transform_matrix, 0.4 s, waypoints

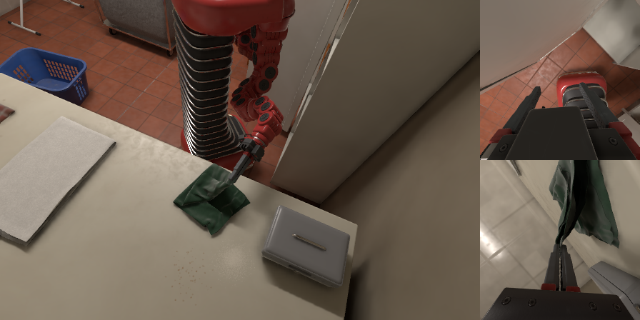R -240 -696 1008, -79 -55 -26, 54 -43 -73, 2. L 407 168 697, 0 0 -100, 0 -100 0, 80. Camera -451 -1032 1750, 29 45 -84, 92 -38 12
right matrix: -0.286 0.539 -0.793 -0.240 0.717 -0.429 -0.550 -0.696 -0.636 -0.725 -0.263 1.008; gripper: 0.002
left matrix: 1.000 0.000 -0.002 0.407 0.000 -1.000 0.002 0.168 -0.002 -0.002 -1.000 0.697; gripper: 0.080

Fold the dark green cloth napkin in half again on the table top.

right matrix: -0.439 0.451 -0.777 -0.224 0.841 -0.097 -0.532 -0.722 -0.315 -0.887 -0.336 0.968; gripper: 0.000
left matrix: 1.000 0.000 -0.002 0.407 0.000 -1.000 0.001 0.169 -0.002 -0.001 -1.000 0.697
